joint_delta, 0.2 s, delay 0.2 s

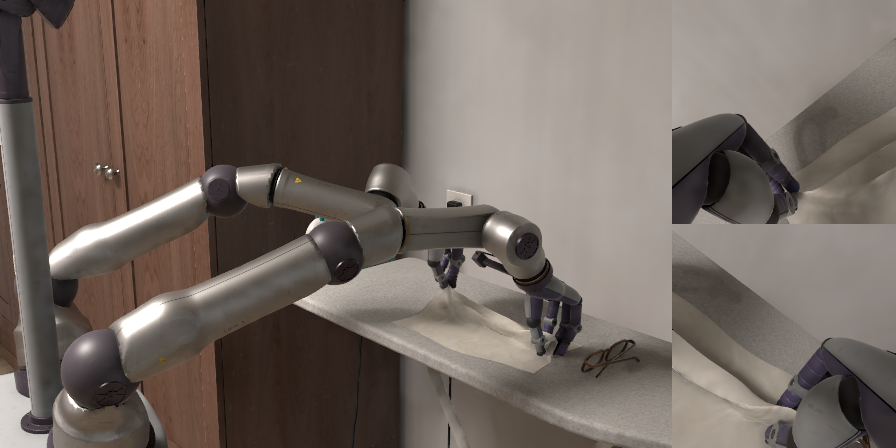R joints 2 61 34 -15 47 -10, 763 -313 896, 1 0 -100, 99 13 1, 0, tips 17 36 137, 22 52 137, 6 51 137, -12 53 134. L joints -32 67 49 -57 50 65, 728 -61 945, 10 2 -99, -99 -13 -11, 0, tips 15 -45 135, 23 -59 139, 5 -62 135, -12 -56 134. Camera -211 -1342 1488, 46 85 -26, 88 -48 -1

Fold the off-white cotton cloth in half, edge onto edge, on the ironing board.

R501502501501496499500t502520494i499490496m500497498r500500500 L502530431584545425500t504480492i498520492m500501499r500500500
